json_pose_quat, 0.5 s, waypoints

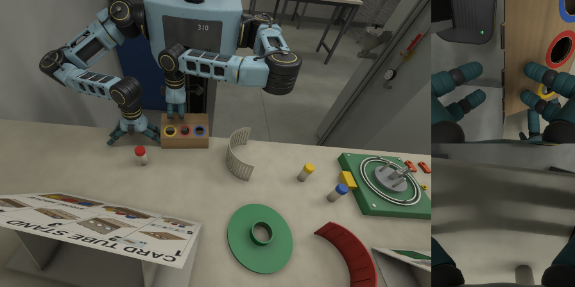R 362 -173 -1, 1 -4 -100, -10 99 -4, 112, tips 18 -95 113, 19 96 112, -19 96 112, -19 -94 113. L 276 -41 68, 1 0 -100, 100 9 1, 40, tips 18 28 112, 19 -28 113, -19 -28 112, -19 28 113. Base. Camera 842 79 574, -66 4 -75, -3 100 8
{"right": {"position": [0.362, -0.173, -0.001], "rotation": [0.002, -0.052, 0.998, -0.021], "gripper": 0.112, "thumb": [0.018, -0.095, 0.113], "index": [0.019, 0.096, 0.112], "middle": [-0.019, 0.096, 0.112], "ring": [-0.019, -0.094, 0.113]}, "left": {"position": [0.276, -0.041, 0.068], "rotation": [0.003, 0.673, 0.740, 0.001], "gripper": 0.040, "thumb": [0.018, 0.028, 0.112], "index": [0.019, -0.028, 0.113], "middle": [-0.019, -0.028, 0.112], "ring": [-0.019, 0.028, 0.113]}, "base": [0.000, 0.000, 0.000]}

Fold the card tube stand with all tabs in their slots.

{"right": {"position": [0.362, -0.174, -0.004], "rotation": [0.001, -0.051, 0.998, -0.033], "thumb": [0.018, -0.094, 0.113], "index": [0.019, 0.091, 0.116], "middle": [-0.019, 0.092, 0.114], "ring": [-0.019, -0.093, 0.113]}, "left": {"position": [0.271, -0.037, 0.042], "rotation": [0.002, 0.673, 0.740, 0.000], "thumb": [0.018, 0.028, 0.113], "ring": [-0.019, 0.029, 0.113]}}
